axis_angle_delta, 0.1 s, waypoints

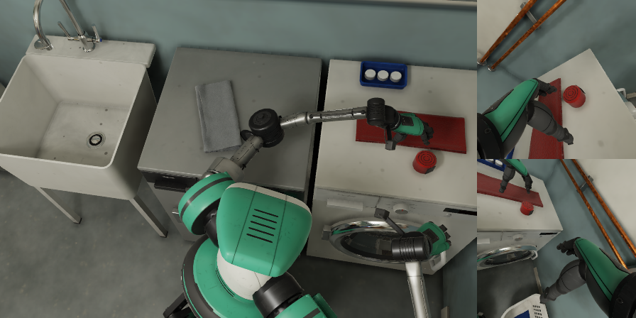R 459 -220 202, -1 0 -100, 100 0 -1, 96, tips 15 -12 123, 21 106 124, 4 106 125, -13 107 122, -28 104 102. L 710 38 111, 11 -8 -99, -86 49 -14, 96, tips 16 12 123, 21 -101 126, 4 -106 125, -13 -107 122, -29 -104 102. Camera -34 -316 1366, 20 44 -87, 82 -56 -10

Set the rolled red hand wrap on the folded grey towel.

right position: -0.1 0.0 0.0; rotation: -0.84 -0.25 0.48 0.2; thumb: 0.0 -0.1 0.0; index: 0.0 0.0 0.0; ring: 0.0 0.0 0.0
left position: 4.0 -5.4 -0.2; rotation: 0.63 -0.77 0.01 0.4; thumb: 0.0 0.0 0.0; index: 0.0 -0.4 -0.2; ring: 0.0 -0.1 0.0; little: 0.0 0.0 0.0
